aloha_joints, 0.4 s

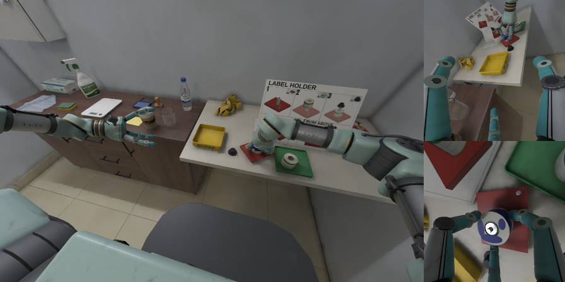R joints 83 24 -94 97 -152 92 52, 602 -82 42, 46 0 -89, -89 2 -46, 55, tips 0 -34 146, 31 18 146, -31 18 146. L joints -34 112 -9 99 17 59 119, 464 371 161, 50 -81 -30, -85 -53 1, 142, tips 0 82 147, 71 -41 147, -71 -41 147. Torso joints 330. Base. Camera 104 22 546, 67 17 -72, 25 -97 0
[-0.590, 1.954, -0.164, 1.730, 0.303, 1.030, 2.076, 1.00, 0.000, 0.082, 0.147, 0.071, -0.041, 0.147, -0.071, -0.041, 0.147, 1.446, 0.421, -1.649, 1.692, -2.650, 1.600, 0.908, 0.39, 0.000, -0.034, 0.146, 0.031, 0.018, 0.146, -0.031, 0.018, 0.146, 0.330, 0.000, 0.000, 0.000]

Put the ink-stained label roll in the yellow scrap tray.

[-0.589, 1.953, -0.164, 1.730, 0.303, 1.030, 2.075, 1.00, 0.000, 0.082, 0.147, 0.071, -0.041, 0.147, -0.071, -0.041, 0.147, 1.491, 0.426, -1.636, 1.709, -2.620, 1.632, 0.888, 0.28, 0.000, -0.024, 0.143, 0.017, 0.010, 0.142, -0.017, 0.011, 0.142, 0.331, 0.000, 0.000, 0.000]
